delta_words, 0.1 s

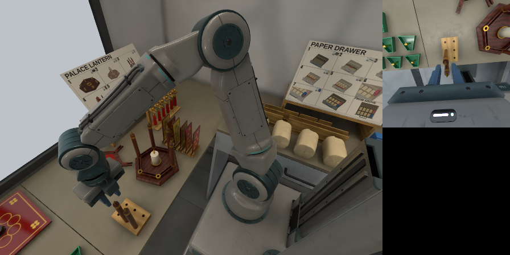R -227 512 231, 0 100 0, 49 0 87, 26. Base. Camera 1525, 1 70 72, 100 -1 0

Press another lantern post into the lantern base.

R down 3 B500500500
